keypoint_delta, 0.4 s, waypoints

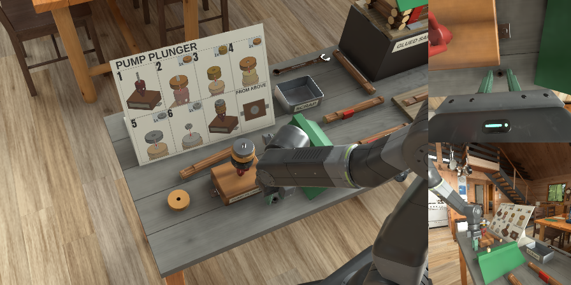R 164 934 522, 0 100 0, 91 0 41, 30. Base. Camera 952, 0 80 60, 100 -1 0

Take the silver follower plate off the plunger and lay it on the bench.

R500431500469500486531500514 B500500500
